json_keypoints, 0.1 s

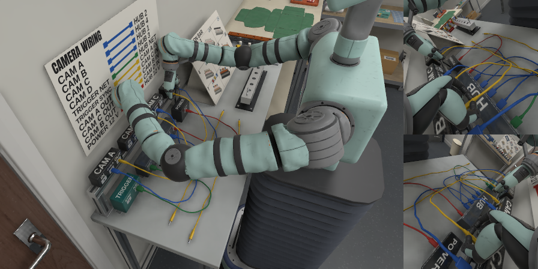R 540 -103 138, -7 -29 -95, 0 96 -29, 0, tips 16 31 89, 16 47 91, 6 37 53. L 532 121 136, -6 29 -95, 0 96 29, 0, tips 16 -31 90, 16 -46 91, 5 -37 53. Base. Camera 129 688 829, 24 -65 -72, -94 -35 0
{"right": {"points": [547.6, -68.2, 252.8, 539.6, -112.7, 141.1, 539.7, -93.5, 135.3], "thumb": [15.5, 31.3, 89.3], "index": [15.8, 46.9, 90.5], "middle": [5.6, 37.4, 53.0]}, "left": {"points": [539.5, 86.6, 250.3, 532.0, 131.0, 138.6, 532.1, 111.9, 132.8], "thumb": [15.5, -30.6, 89.6], "index": [15.9, -46.1, 90.8], "middle": [5.1, -37.4, 53.2]}, "base": [0.0, 0.0, 0.000]}

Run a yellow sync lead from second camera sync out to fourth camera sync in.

{"right": {"points": [548.2, -68.3, 253.1, 540.2, -112.9, 141.5, 540.3, -93.4, 135.5], "thumb": [17.8, 47.2, 80.6], "index": [19.7, 30.1, 76.7], "middle": [5.6, 37.5, 53.0]}, "left": {"points": [543.5, 85.5, 250.7, 534.9, 129.7, 139.0, 535.1, 110.5, 133.2], "thumb": [17.5, -46.9, 81.4], "index": [19.9, -28.4, 75.8], "middle": [5.1, -37.4, 53.1]}}
